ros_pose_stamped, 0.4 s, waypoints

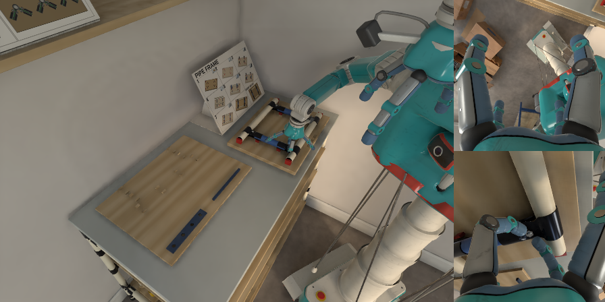R 168 -477 849, 3 -6 -100, 60 80 -3, 15, tips 0 -14 111, 96 0 109, 0 14 112, -96 0 108. L 417 -18 1390, 0 0 -100, 0 -100 0, 126, tips 0 73 123, 73 0 123, 0 -73 123, -73 0 123. Base. Camera 770 129 1616, -33 -64 -70, -89 45 0
right_pose: {position: {x: 0.1675, y: -0.4773, z: 0.8492}, orientation: {x: 0.318, y: 0.948, z: -0.025, w: 0.026}}
right_gripper: {position: 0.0153}
right_thumb: {thumb_x: 0.0000, thumb_y: -0.0143, thumb_z: 0.1110}
right_index: {index_x: 0.0956, index_y: 0.0000, index_z: 0.1085}
right_middle: {middle_x: 0.0000, middle_y: 0.0144, middle_z: 0.1117}
right_ring: {ring_x: -0.0958, ring_y: 0.0000, ring_z: 0.1085}
left_pose: {position: {x: 0.4170, y: -0.0176, z: 1.3904}, orientation: {x: -1.000, y: 0.000, z: 0.002, w: 0.001}}
left_gripper: {position: 0.1261}
left_thumb: {thumb_x: 0.0000, thumb_y: 0.0727, thumb_z: 0.1231}
left_index: {index_x: 0.0728, index_y: 0.0000, index_z: 0.1231}
left_middle: {middle_x: 0.0000, middle_y: -0.0728, middle_z: 0.1231}
left_ring: {ring_x: -0.0728, ring_y: 0.0000, ring_z: 0.1231}
base: {forward: 0.0000, left: 0.0000, turn_left: 0.000}

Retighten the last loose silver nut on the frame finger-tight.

right_pose: {position: {x: 0.1684, y: -0.4775, z: 0.8474}, orientation: {x: 0.321, y: 0.947, z: -0.025, w: 0.026}}
right_gripper: {position: 0.0033}
right_thumb: {thumb_x: 0.0000, thumb_y: -0.0078, thumb_z: 0.1110}
right_index: {index_x: 0.0962, index_y: 0.0000, index_z: 0.1084}
right_middle: {middle_x: 0.0000, middle_y: 0.0074, middle_z: 0.1110}
right_ring: {ring_x: -0.0952, ring_y: 0.0000, ring_z: 0.1092}
left_pose: {position: {x: 0.4173, y: -0.0176, z: 1.3904}, orientation: {x: -1.000, y: 0.000, z: 0.002, w: 0.001}}
base: {forward: 0.0000, left: -0.0001, turn_left: 0.000}
